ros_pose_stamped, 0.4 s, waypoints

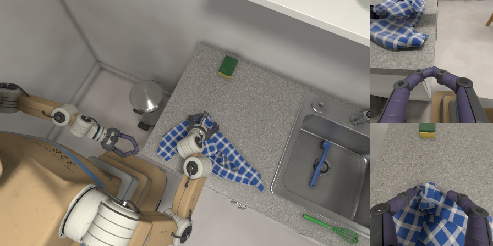R 455 -347 1003, 68 -1 -74, -1 -100 0, 57, tips 0 -37 146, 0 36 147. L 230 -133 937, 8 -81 -58, -100 -9 0, 0, tips 0 5 144, 0 -2 143. Camera 142 -389 1956, 27 12 -96, 43 -90 1
right_pose: {position: {x: 0.4555, y: -0.3469, z: 1.0028}, orientation: {x: 0.932, y: -0.005, z: 0.363, w: 0.004}}
right_gripper: {position: 0.0566}
right_thumb: {thumb_x: 0.0000, thumb_y: -0.0370, thumb_z: 0.1459}
right_index: {index_x: 0.0000, index_y: 0.0362, index_z: 0.1466}
left_pose: {position: {x: 0.2300, y: -0.1330, z: 0.9371}, orientation: {x: 0.654, y: -0.600, z: 0.342, w: 0.309}}
left_gripper: {position: 0.0000}
left_thumb: {thumb_x: 0.0000, thumb_y: 0.0050, thumb_z: 0.1442}
left_index: {index_x: 0.0000, index_y: -0.0020, index_z: 0.1431}

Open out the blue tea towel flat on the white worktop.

right_pose: {position: {x: 0.3856, y: -0.4702, z: 1.0216}, orientation: {x: 0.921, y: -0.093, z: 0.376, w: 0.038}}
right_gripper: {position: 0.0572}
right_thumb: {thumb_x: 0.0000, thumb_y: -0.0373, thumb_z: 0.1459}
left_pose: {position: {x: 0.2298, y: -0.1332, z: 0.9370}, orientation: {x: 0.654, y: -0.600, z: 0.342, w: 0.309}}
left_thumb: {thumb_x: 0.0000, thumb_y: -0.0207, thumb_z: 0.1269}
left_index: {index_x: 0.0000, index_y: 0.0318, index_z: 0.1178}
